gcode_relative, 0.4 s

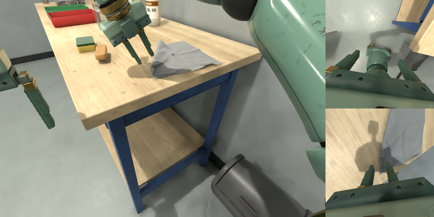R 656 -251 953, -6 -42 -91, -17 -89 43, 32. L 526 69 944, -13 0 -99, 0 -100 0, 110. Camera 259 -47 1135, 63 -42 -65, -56 -83 0

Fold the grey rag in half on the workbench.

T1 G91 G1 X20.0 Y-66.1 Z25.9 A2.9 B-12.0 C-19.6 S43.6
T2 G91 G1 X0.0 Y0.1 Z0.0
